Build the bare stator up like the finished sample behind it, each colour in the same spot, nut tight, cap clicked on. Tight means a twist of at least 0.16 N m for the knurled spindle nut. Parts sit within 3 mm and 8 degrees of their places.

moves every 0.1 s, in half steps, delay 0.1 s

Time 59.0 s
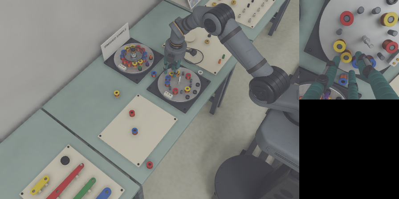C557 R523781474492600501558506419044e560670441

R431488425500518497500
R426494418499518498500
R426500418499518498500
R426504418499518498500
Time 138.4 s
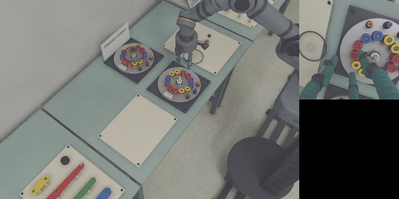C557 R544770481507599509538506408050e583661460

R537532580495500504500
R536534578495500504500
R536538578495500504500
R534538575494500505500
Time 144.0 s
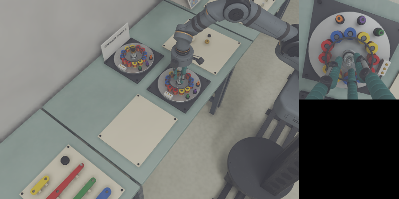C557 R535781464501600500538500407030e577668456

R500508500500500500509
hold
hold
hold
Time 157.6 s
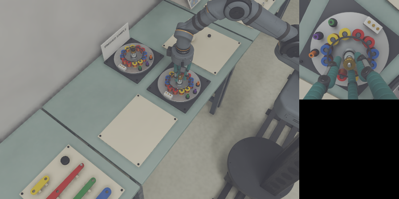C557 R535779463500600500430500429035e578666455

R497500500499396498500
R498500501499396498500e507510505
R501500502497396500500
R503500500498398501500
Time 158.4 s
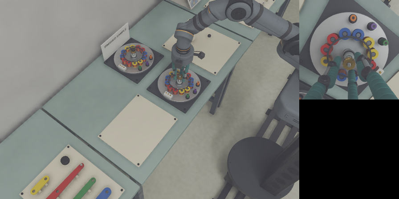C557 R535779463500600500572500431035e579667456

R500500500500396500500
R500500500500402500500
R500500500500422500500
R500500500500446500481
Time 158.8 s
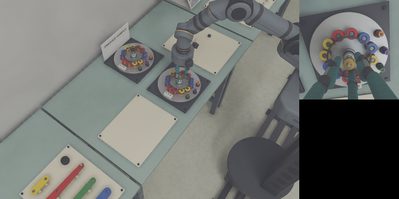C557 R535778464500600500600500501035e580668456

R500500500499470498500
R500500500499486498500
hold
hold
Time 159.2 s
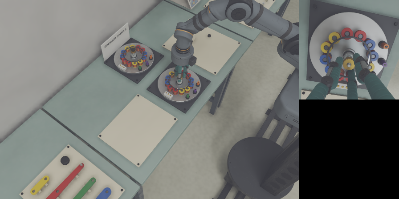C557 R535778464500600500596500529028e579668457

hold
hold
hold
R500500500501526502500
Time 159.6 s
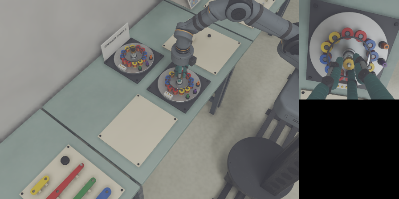C557 R535778464500600500596500529026e579668457

R500500500501554502500
R500500500500578500500
R500500500500594500500
R500500500501602502500
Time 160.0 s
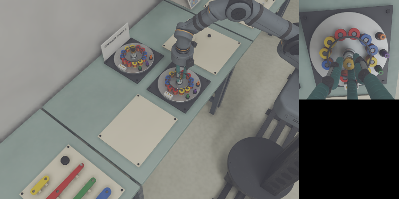C557 R535778464500600500600500492026e579668456

R500500500501604502500
R500500500502604499500
R500500500502604499500
R500500500503604500500e504502499
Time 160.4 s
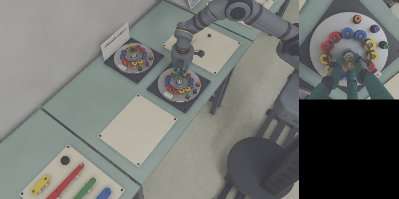C557 R535779464500600500565500424026e579667456

R500500500502604499500
R500500500500602500500
R500500500503602500500
R500500500502604499500
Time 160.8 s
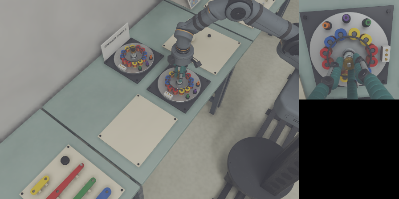C557 R535779464500600500492500400026e579667456

R500500500500604500500
R500500500501604502500
R500500500502604499500
R502500499502604499500
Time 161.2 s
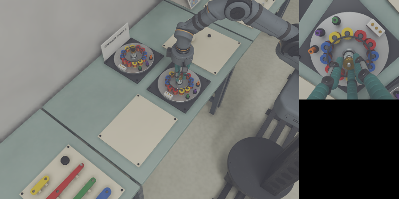C557 R535779464500600500424500436026e578666456

R502500499503604500500
R502500499502604499500
R502500499502604499500
R502500499502602499500
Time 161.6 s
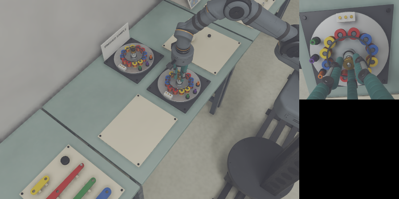C557 R535779464500600500400500509026e577666456

R502500499502602499500
R502500499502604499500
R502500499502604499500
R502500499502604499500
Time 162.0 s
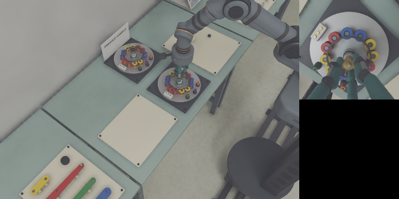C557 R535779464499600500436500577026e577665455

R502500499502600499500
R502500499502578499500
R502500499502552499515
R502500499500530497509
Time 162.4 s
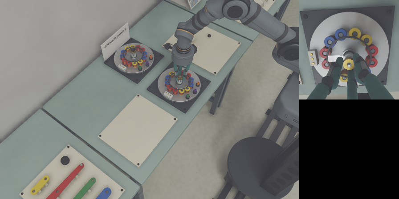C557 R535779464499600500502500600026e576664454

R500500500500516497500
hold
R500500500
hold
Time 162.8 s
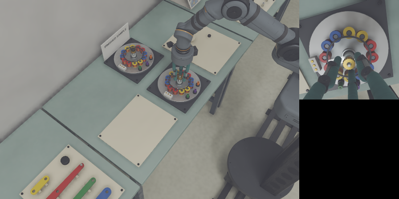C557 R535779464500600500518500598035e575664454

hold
hold
hold
R500500500500474500500
R500500500500446500500
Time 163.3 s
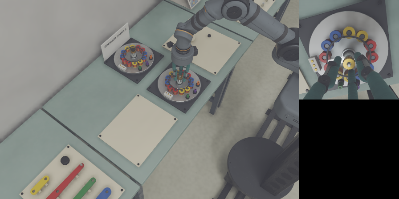C557 R535779464500600500517500598035e575664454

R500500500500422500500
R500500500498406501500
R498500501498398501500
R500500503500396500500e508508507
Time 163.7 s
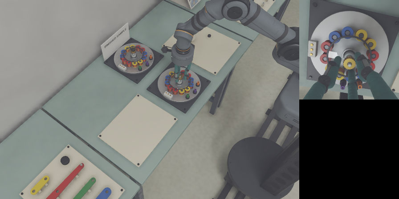C557 R535779463500600500463500593035e576664454

R500500500500396500500
R500500500497398500500
R500500500497398500500
R500500500500396500500
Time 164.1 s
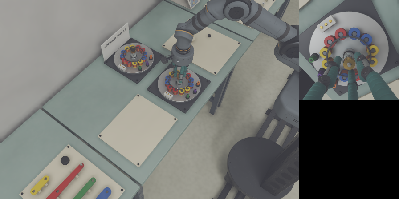C557 R535779464500600500408500539035e577665455

R500500500500396500500
R500500500499398498500
R500500500497398500500
R500500500498396501500
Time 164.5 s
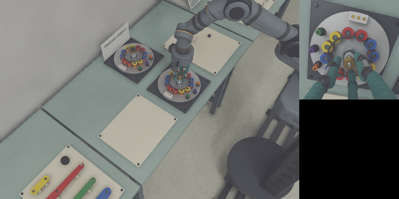C557 R535779464500600500407500462035e578666455

R500500500500396500500
R500500500500396500500
R500500500499398498500
R500500500499398498500
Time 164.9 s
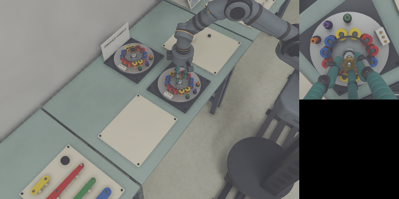C557 R535779464500600501462500407035e578666456

R500500500499396498500
R500502500500396500500
R500502500498398501500
R500500500499398498500
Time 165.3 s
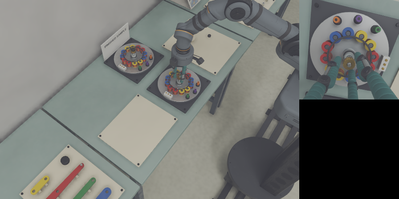C557 R535779464500600501539501408035e579667456

R500498500499396498500
R500500500500396500500
R500500500500398500500
R500500500500402500500
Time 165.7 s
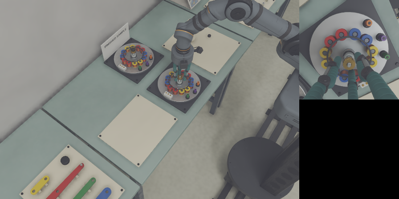C557 R535779464500600500593500463035e579667456

R500500500499422498500
R500500500499446498481
R498500501500470500500
R501500502500486500500
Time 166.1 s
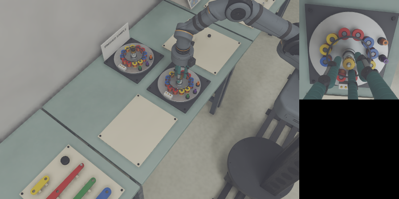C557 R535779463500600500598500522035e579668456

hold
hold
R500500500500500500500
hold
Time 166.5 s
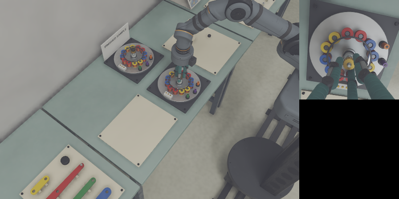C557 R535779464500600500596500528027e579668456

hold
R500500500500526500500
R500500500500554500500e507502502
R500500500500578500500
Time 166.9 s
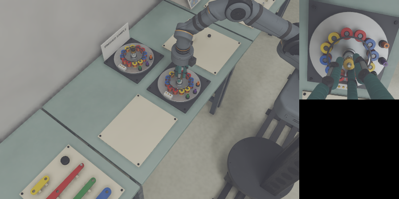C557 R535779464500600500598500520026e579668456

R500500500501596502500
R500500500501602502500
R500500500500602500500
R500500500502604499500
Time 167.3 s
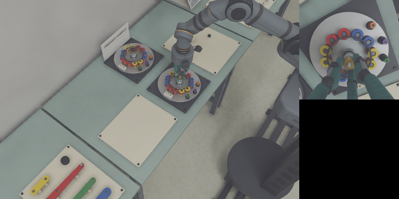C557 R535779464500600500589500454026e579668457

R500500500502604499500
R500500500502602499500
R500500500502602499500
R500500500502604499500
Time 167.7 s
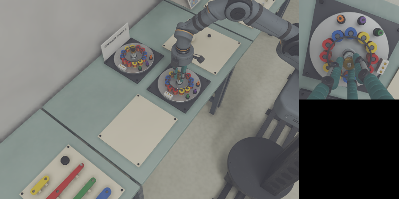C557 R535779464500600500531500405026e579667456

R500500500502604499500
R500500500502604499500
R500500500502604499500
R500500500502602499500
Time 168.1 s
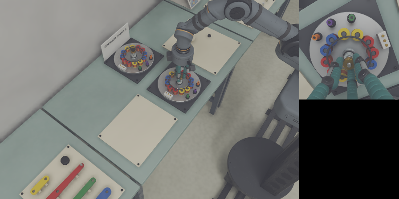C557 R535779464500600499454499411026e578666456

R500500500502602499500
R500500500502604499500e502502499
R500500500502604499500
R500500500502604499500
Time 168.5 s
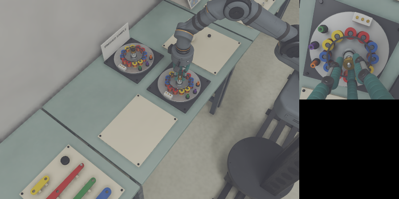C557 R535779464500600500404500470026e578666456

R502500499502602499500
R502500499502602499500
R502500499502604499500
R502500499502604499500
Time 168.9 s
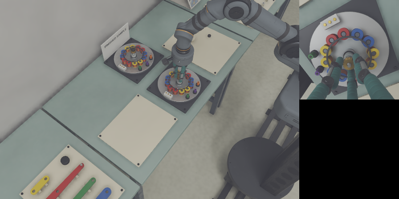C557 R535779464500600499412500547026e577665455

R502500499502604499500
R502500499502604499500
R502500499502600499500
R502500499502578499500
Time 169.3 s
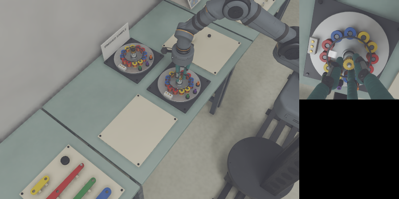C557 R535779464499600500471500596026e576664455

R502500499500552497514
R502500499500530497509
R502500499502514499500
R500498500502506499500
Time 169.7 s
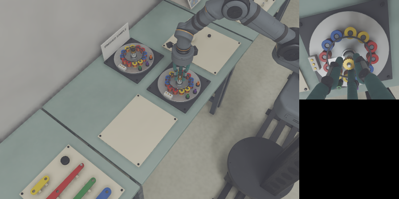C557 R535779464500600500515501599030e576664454

hold
R498500501
hold
hold
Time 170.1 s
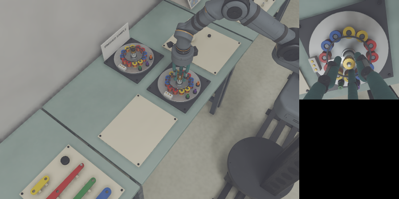C557 R535779464500600500518500598035e575664454

hold
R500500500500474500500
R500500500500444500500
R500500500498422501500
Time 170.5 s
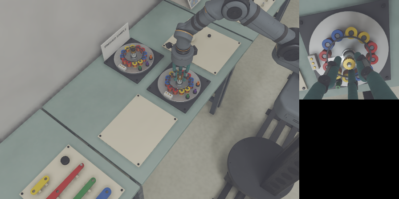C557 R535779464500600500504500600035e575664454

R500500500498406501500
R501500502500398500500
R500500500500396500500
R500500500499398498500
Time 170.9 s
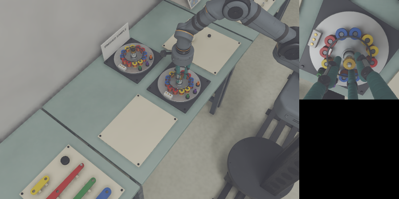C557 R535779464500600500437500578035e576665454

R500500500499398498500
R500500500498398501500
R500500500498398501500
R501500502500396500500
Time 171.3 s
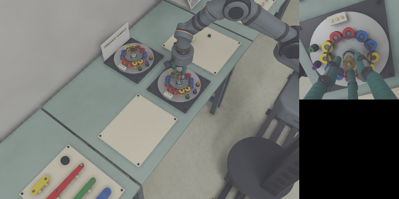C557 R535779464500600500401500511035e577665455

R500500500499396498500e507508505
R500500500499398498500
R500500500498398501500
R500502500497398500500
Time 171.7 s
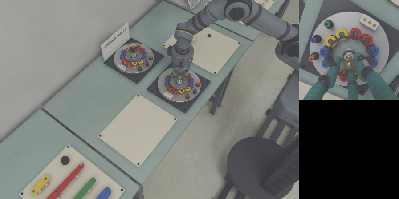C557 R535779464500600500422500437035e578666456

R500500500499398498500
R500500500500396500500
R500500500500396500500
R500500500499398498500
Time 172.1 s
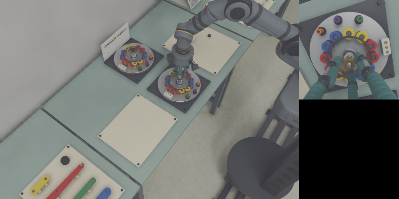C557 R535779464500600500490500401035e578667456

R500500500499398498500
R500502500498398501500
R500500500498396501500
R500498500500396500500
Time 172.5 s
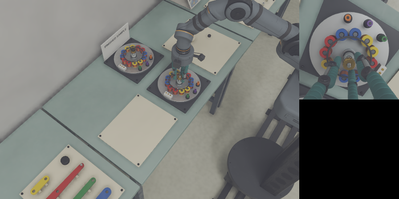C557 R535779464500600500563500422035e579667456

R500500500499398498500
R500502500499398498500
R498500501500402500500
R500500500500422500500
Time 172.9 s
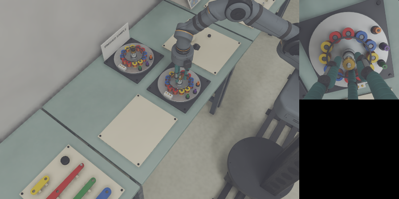C557 R535779464500600500599500490035e579668457

R500500500500448500481
R500500500500470500500
R500500500500486500500
R500500500500494500500
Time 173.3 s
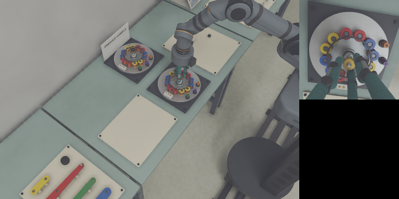C557 R535779464500600500597500525028e579668456

hold
hold
hold
hold
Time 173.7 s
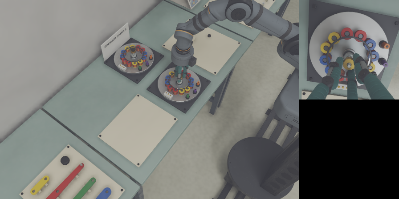C557 R535779464500600500596500527026e579668456

R500500500500526500500
R500500500500556500500
R500500500500578500500
R500500500500594500500e504500502
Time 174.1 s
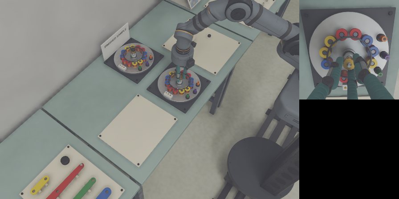C557 R535779464500600500600500499026e579668456

R500500500500602500500
R500500500500602500500
R500500500502602499500
R500500500502604499500
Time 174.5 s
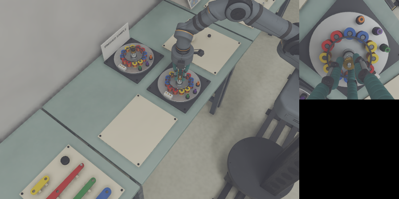C557 R535779464500600500571500430026e579668457

R500500500503604500500
R500500500503602500500
R500500500502602499500
R500500500500604500500
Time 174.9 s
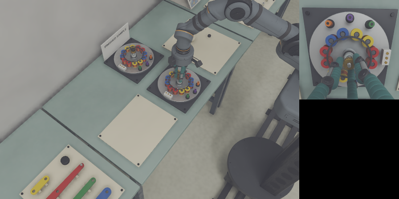C557 R535779464500600500500500400026e578667456

R500500500500604500500
R500500500502602499500
R500500500502602499500
R500500500502604499500e502500499
